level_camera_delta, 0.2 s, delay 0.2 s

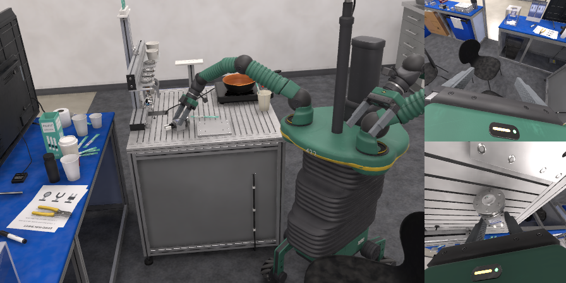R -238 987 2132, -54 77 -34, 53 -1 -85, 48. L 446 641 1271, -68 65 -34, -30 17 94, 110. Base. Camera 1035, -2 46 89, 100 5 0

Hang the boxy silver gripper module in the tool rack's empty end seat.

R509440495484529492490 L500502500500500500500 B500500500
